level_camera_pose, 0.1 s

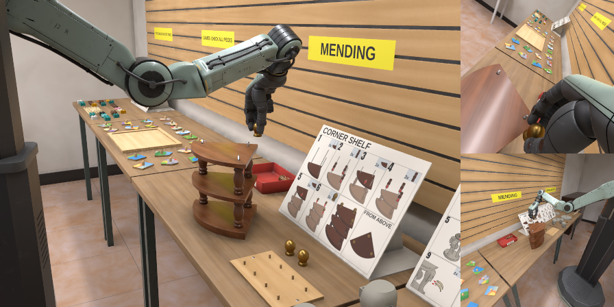R 76 285 1219, 0 100 0, -27 0 96, 21, tips 19 36 149, 31 74 150, 8 77 150, -13 49 75. Base. Camera 576, 0 29 96, 100 0 0
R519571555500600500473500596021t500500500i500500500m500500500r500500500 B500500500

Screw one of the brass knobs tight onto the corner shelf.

R516572561500600500460500592006t501507498i500497499m500496498r500501497
